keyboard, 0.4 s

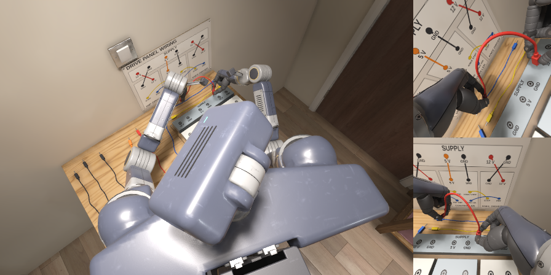R 9 841 664, -53 82 -21, -38 0 93, 1, tips 16 35 124, 16 58 126, 6 45 64, -10 42 57, -22 42 52. L -134 856 639, -2 100 -7, 16 -6 -99, 1, tips 15 -35 124, 16 -57 125, 6 -44 64, -10 -41 57, -22 -41 52. Base. Camera 957, -3 89 45, 100 3 0

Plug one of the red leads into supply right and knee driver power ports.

R> d45 f3 s4 x1 L> d69 r3 w18 i3 e4 l15 x1 thumb 0 -1 0
